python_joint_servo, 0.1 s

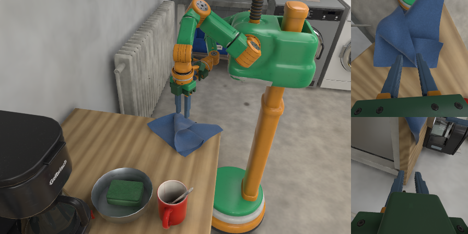R joints 63 39 -117 131 -42 -44 -2, 313 72 907, 50 83 -26, -1 30 95, 22. L joints 124 -12 107 115 61 74 147, 267 333 956, -1 -8 -100, -86 52 -3, 28. Torso joints 770. Camera 145 1094 1516, 15 -78 -60, -98 -20 1
right.servo_j([1.097, 0.685, -2.047, 2.288, -0.729, -0.765, -0.037])
right.gripper.move(0.022)
left.servo_j([2.171, -0.214, 1.875, 2.003, 1.065, 1.288, 2.567])
left.gripper.move(0.028)
torso.move(0.770)

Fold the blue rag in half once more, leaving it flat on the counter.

left.servo_j([2.176, -0.218, 1.869, 1.974, 1.056, 1.236, 2.429])
